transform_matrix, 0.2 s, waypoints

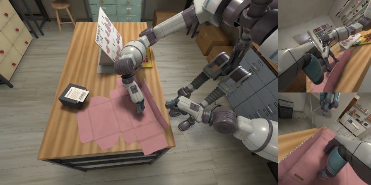R 675 -19 842, 0 1 -100, 0 100 1, 80, tips 21 5 153, 30 104 154, 6 108 154. L 563 126 954, 36 -46 -81, -49 65 -58, 0, tips 30 -54 100, 26 -60 154, 8 -54 93. Base. Camera 885 335 1574, -30 -48 -83, -89 45 6
right matrix: -1.000 -0.004 -0.001 0.675 -0.004 1.000 0.007 -0.019 0.001 0.007 -1.000 0.842; gripper: 0.080; thumb: 0.021 0.005 0.153; index: 0.030 0.104 0.154; middle: 0.006 0.108 0.154
left matrix: -0.795 -0.491 0.357 0.563 -0.607 0.646 -0.463 0.126 -0.003 -0.585 -0.811 0.954; gripper: 0.000; thumb: 0.030 -0.054 0.100; index: 0.026 -0.060 0.154; middle: 0.008 -0.054 0.093
base: 0.000 0.000 0.000

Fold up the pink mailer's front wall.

right matrix: -1.000 -0.003 -0.002 0.674 -0.003 1.000 -0.002 -0.012 0.002 -0.002 -1.000 0.835; gripper: 0.081; thumb: 0.021 0.008 0.153; index: 0.029 0.108 0.155; middle: 0.006 0.109 0.154
left matrix: -0.810 -0.474 0.345 0.572 -0.586 0.653 -0.479 0.138 0.002 -0.591 -0.807 0.955
